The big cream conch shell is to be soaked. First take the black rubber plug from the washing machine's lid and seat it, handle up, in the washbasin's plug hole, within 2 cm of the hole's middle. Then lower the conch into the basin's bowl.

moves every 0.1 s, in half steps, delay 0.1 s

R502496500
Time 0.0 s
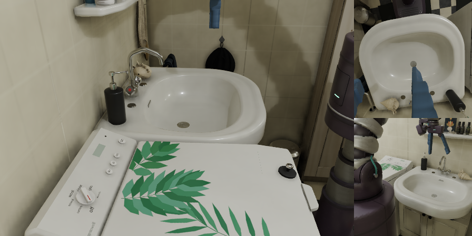C529 R537563538500600499488499401116e588459530

R502502500
R502516500e498520500
R502532500e498536500
R502544500e496546501
R502544500e496544501
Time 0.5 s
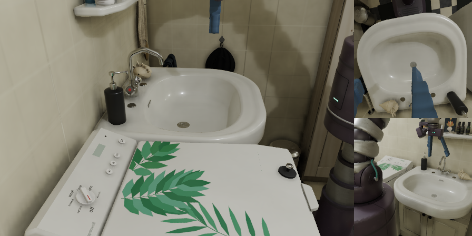C529 R536569538500600499488499401116e588463530

R502540500e498542499
R502536500e498540499
R504532499e500540500
R504530499e500540500
R502520500e502532500
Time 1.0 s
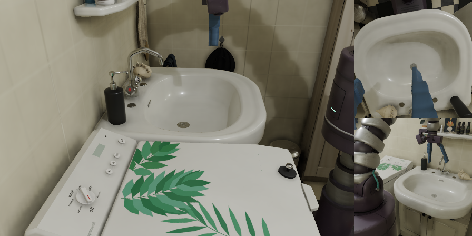C529 R537580538500600499488499401116e587474530

hold
hold
hold
hold
hold
R507500480500500500497
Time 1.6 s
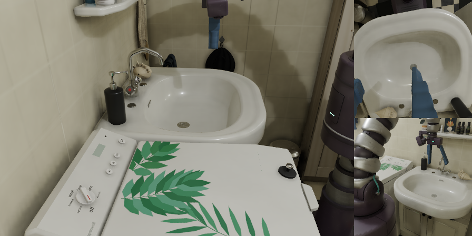C529 R536582538500600499488499401116e588477530

R513504458499498502490
R519508432499496502500
R527510415498496500493
R526512403497496503500
R530514400495496503492
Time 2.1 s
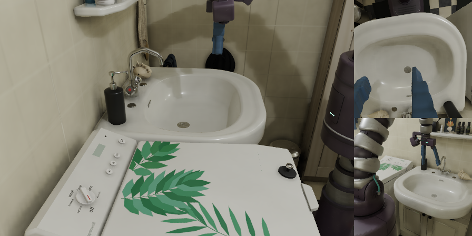C529 R540584525499600499490499400099e591476522

R529514398
R529512398494496501493
R529514396494494501500
R527512399495496503493
R529516398495496503500
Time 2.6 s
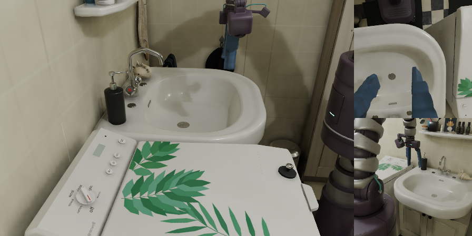C529 R547588497496600496494496400084e596474505

R532514400494496501493
R527514399494496501500
R527514399495496503492
R529514398495494503500
R532514400494494501493
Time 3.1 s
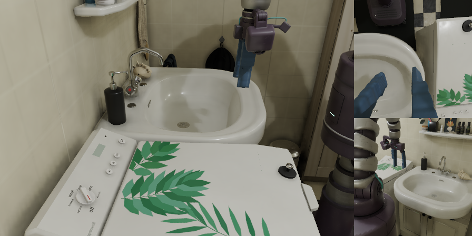C529 R553593470494600493498493400061e601476487

R530516400494496501500
R529518398495496503493
R530522400493496504500
R530526402492496502494
R531528404494494501500
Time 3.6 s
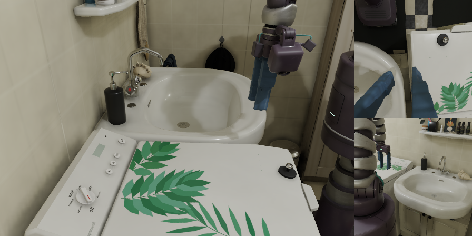C529 R561599442491599490502491400047e605480468

R529530405495494503496
R527534407493496504500
R526538410493496504497
R522536419
R521530433494496501500
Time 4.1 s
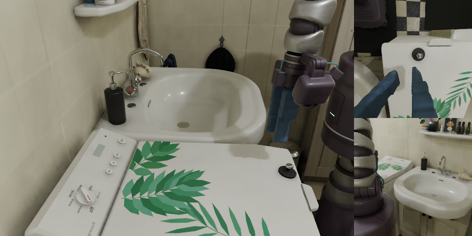C529 R567609417490599488506488401034e609489450

R517524453494498501500
R511516471
R507506486
R503498495496498501503
R500496500498498500503
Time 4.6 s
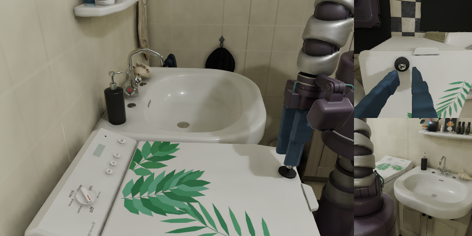C529 R571615405489598486507487401034e611495441

R500496502498500500496
hold
hold
R502496501500500500506
hold
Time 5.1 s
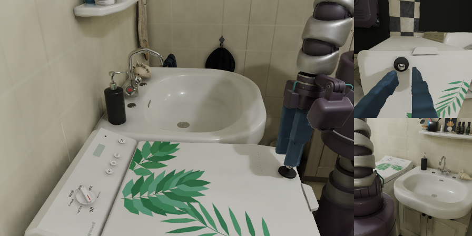C529 R571615405489598484508485401037e611495442

hold
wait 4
R503494503
R503492503
hold
hold
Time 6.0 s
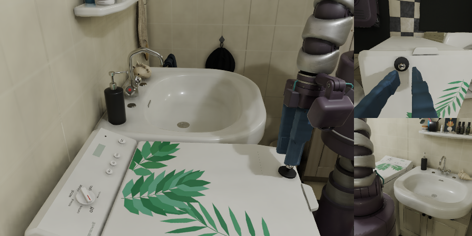C529 R571614405489598484508485401033e611494442

hold
R509506510
R514516515
R513524513
R508528506
R503526503500500502500
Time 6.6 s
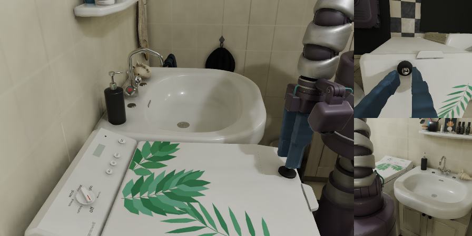C529 R573619407489598484508485401033e611496443

R500522502
R502510501
hold
hold
hold
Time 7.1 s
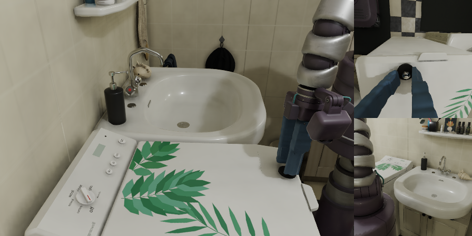C529 R573623407489598485508485401033e610500441

R501498506500500500488
R500498510500500500481
hold
hold
R503496503
hold
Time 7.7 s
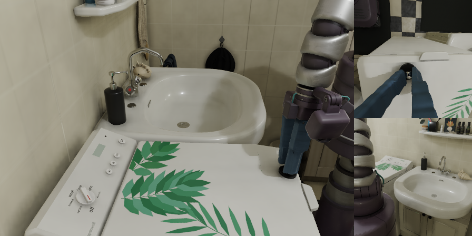C529 R573624408489598484508485401017e609499442

R502496501500500500496
hold
hold
hold
R503484503
R501470504
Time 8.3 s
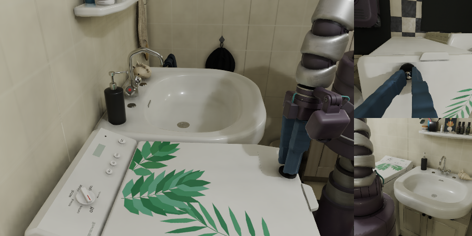C529 R573624408489598485508485401017e609499442

R499456506
R496448511
R494452516
R492464518
R496480511
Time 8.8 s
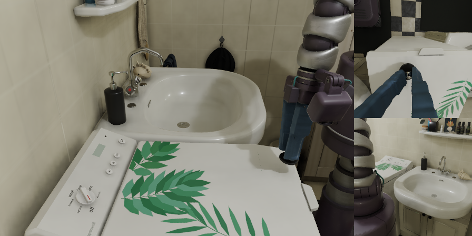C529 R572613410488598484508485401017e612492446

hold
hold
hold
R493496520
R482496543
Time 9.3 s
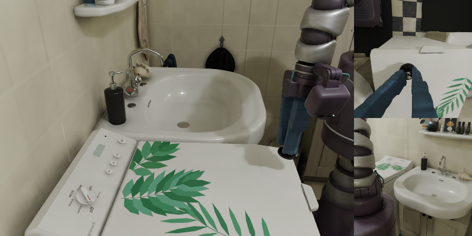C529 R571611411489598485508485401017e611490447

R472496571500498500500
R464496589
R457494597e465494560
R453494598e465496562
R452496600
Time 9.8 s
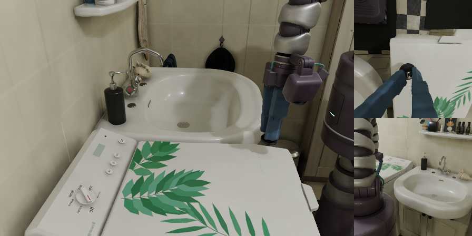C529 R563611430489598483509484402017e603488462

R454496601504498501500
R456496601
R456496601
R455496603502500501500
R456498601502498501500
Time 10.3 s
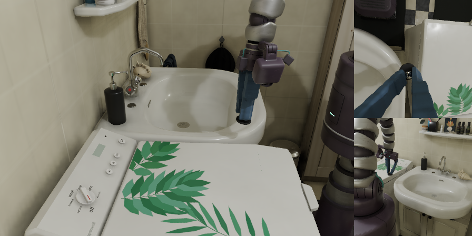C529 R551611457490598484511485402017e593488484

R454500601
R456500599
R455506597502500501500
R454514599502498501500
R453524596
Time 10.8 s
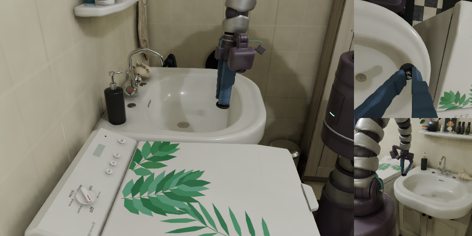C529 R539612483490598483512485402017e585491506

R454532593502498501500
R454540589
R454546583
R459558578503500503500
R456562574
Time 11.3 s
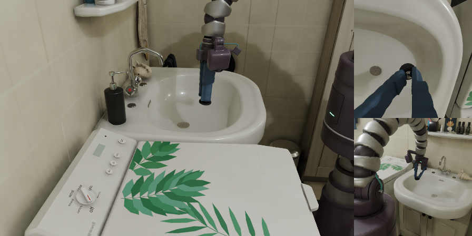C529 R527622508492598482514484402017e575504524

R459572568
R459572561505500505500
R465568552
R473562541503500503500
R478544528
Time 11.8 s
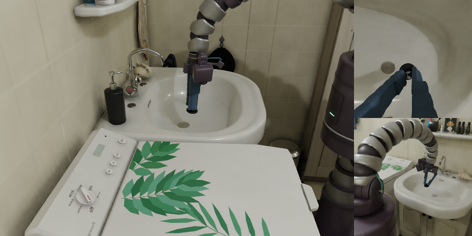C529 R516641526491598483515484402017e566525532

R486532518
R491512506
R496502501
hold
hold
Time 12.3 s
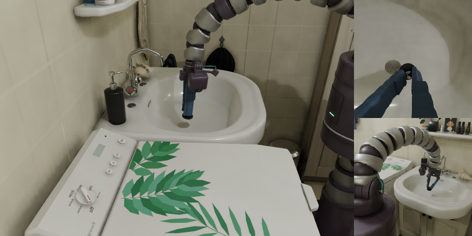C529 R512649531490598484515485402017e563533533

hold
hold
R501496498
hold
hold
R502498500
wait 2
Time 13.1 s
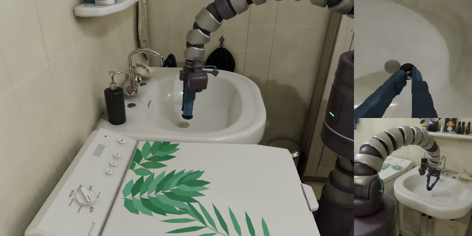C529 R512649530490598484515485402017e563533532

R496508511
R492520525
R488532536
R487538540
R490538535
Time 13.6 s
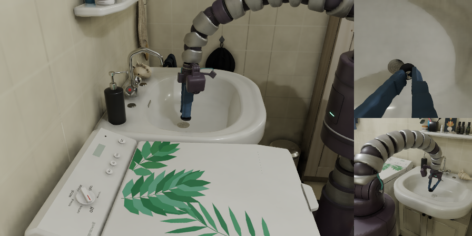C529 R510653535491598483515485402017e561539534

R492532525
R495526514
R500526508
R501522504
R502518501
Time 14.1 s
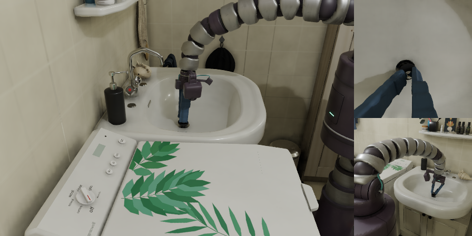C529 R508663541490598484515485402017e559550537

R502510500500498500500
hold
hold
R506506499500500500515
R507506496500500500519
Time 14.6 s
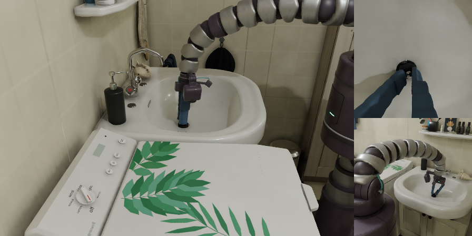C529 R507665542490598483515485402017e559552537

R505502495
R504492493502500500505
R509476496
R513456501502496501503
R512430514505492503500
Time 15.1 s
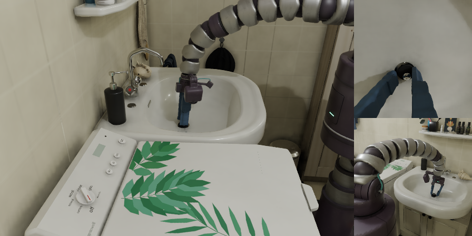C529 R509665540490598484516486402037e559550537

R511416522507488502506
R506418532512482505500
R503434536514474507507
R496444542516470506500
R491446549518472506506
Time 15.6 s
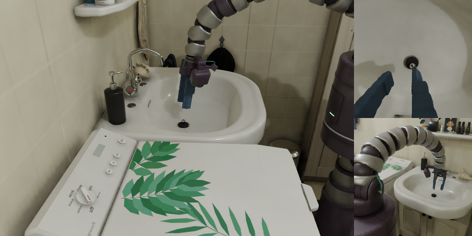C529 R511646546485599491530496405054e565530540

R491446549516472508500
R491446549517470510506
R493452547516472508500
R487448548516472508507
R485450549519472510500
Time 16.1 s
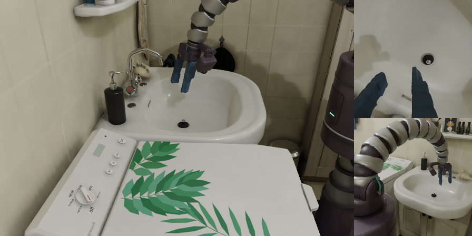C529 R508633559478597502555514417066e569519544

R485456547519472510506
R482462545516472508500
R477464549517472510506
R469464553517470512500
R464466556517470512506
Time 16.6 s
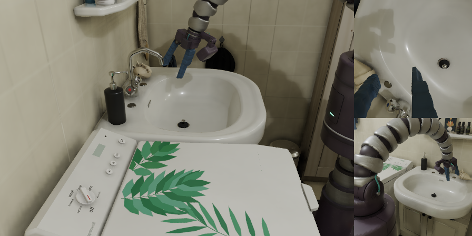C529 R503622573467594510572532439085e573513549

R459470559517472510500
R452474559517474510505
R453482552517476510500
R457488543515480511500
R469490532513484509500
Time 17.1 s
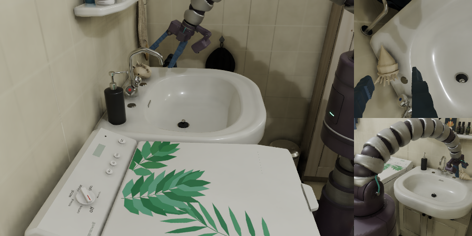C529 R491616589456589513582545466096e572517556

R480494521508490508500
R490494511
R497494503503500503504
hold
R501496498
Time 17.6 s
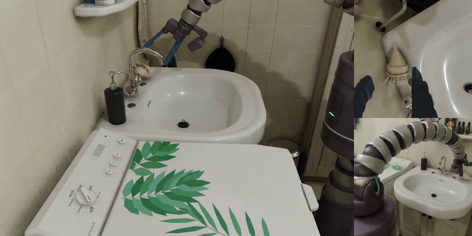C529 R486615594451586515582551476098e571520558

R501496498500500500500
hold
hold
R490508502
R477522506498500500503
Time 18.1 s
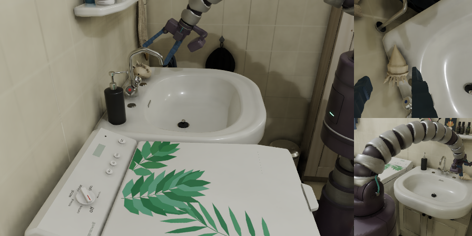C529 R486615594451586515582551476100e571520558

R466534506498500499500
R466538506500500498497e467582491
R470536503
R476532502
R482532502
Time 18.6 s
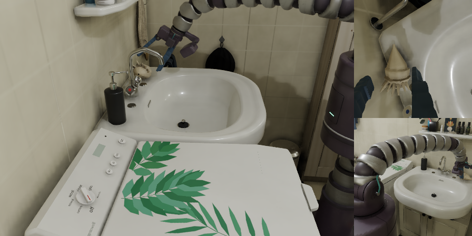C529 R478624596453587513584549475097e563537557

R480528501501500504500
R484530502
R488522503
R494514499
hold
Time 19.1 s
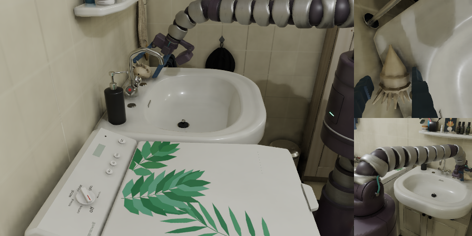C529 R473632598453587514584549475097e561553558

R501496498
hold
R501496498500500500481
R498496499
R494496501
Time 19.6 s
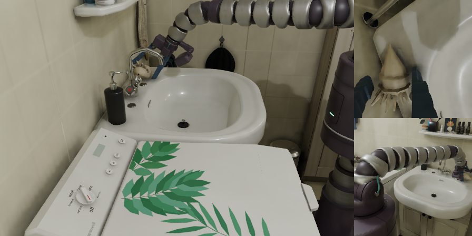C529 R472633598452587514583550475094e561553558

Re499520513
R503502497498500500460
R505498497498500500460
R506502499500500500490
R506502499502500500490
